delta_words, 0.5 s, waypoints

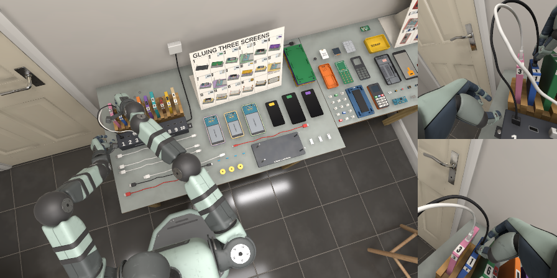R -352 1077 424, -39 92 -9, -30 -3 95, 1, tips 13 30 104, 14 49 106, 6 38 53, -8 36 47. L -402 1148 311, 30 79 54, 88 0 -48, 14, tips 13 -21 105, 13 -58 105, 5 -37 62, -8 -34 55. Base. Camera 1253, 2 96 26, 100 -2 0

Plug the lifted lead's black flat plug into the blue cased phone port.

R down 1 near 1 tipaway 0 close 1t503521491i504479490m500500500r500499501 L left 1 close 1t500500500i500500500m500501500r500500500 B500500500
